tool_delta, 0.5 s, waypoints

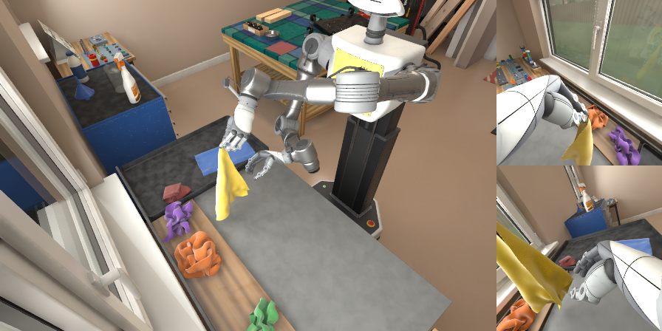R -44 870 801, -69 51 -52, -60 0 80, 30, tips 15 28 134, 24 74 136, 7 75 135, -11 75 132. L -125 641 724, -57 82 -8, -15 0 99, 0, tips 17 -44 135, 25 -52 135, 7 -51 136, -11 -52 131. Base. Camera 1061, -5 72 70, 100 7 0

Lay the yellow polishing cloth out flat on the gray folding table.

R510489515483502510502t499498500i500501500m500499500 L513524510500500500500t503478491i496512495m499506496r500500500 B500500500
